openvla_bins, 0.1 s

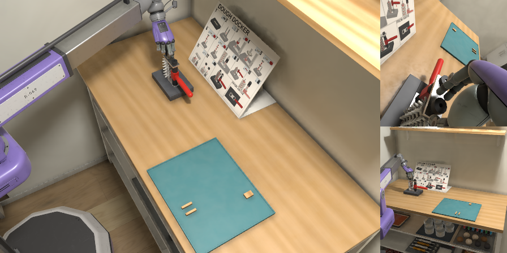R -89 -305 1542, -1 63 77, 40 71 -58, 32, tips 15 24 122, 24 71 123, 6 71 123, -9 31 78, -18 33 70. Base. Camera 1172, 0 -63 -78

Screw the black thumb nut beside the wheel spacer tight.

128 128 128 128 122 121 90 128 128 128 128 128 128 128 128 128 128 128 128 128 128 128 128 128 128
